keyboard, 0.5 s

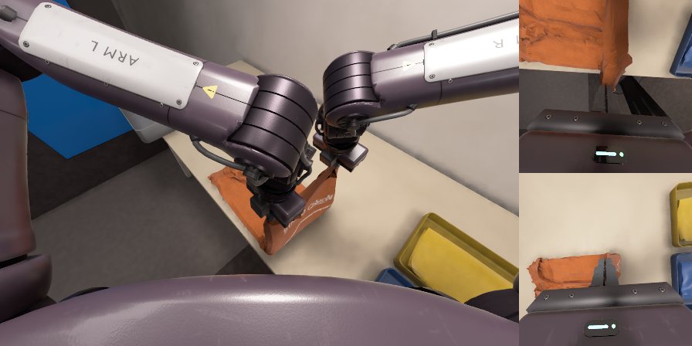R 205 401 313, 29 93 24, 65 0 -76, 2. L 26 399 165, 1 100 0, 64 0 -77, 2. Base. Head 0 55. Camera 654, 0 82 57, 100 1 0

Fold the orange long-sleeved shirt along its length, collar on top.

R> w1 x2 L> w1 x1 B 90 76 -0.1
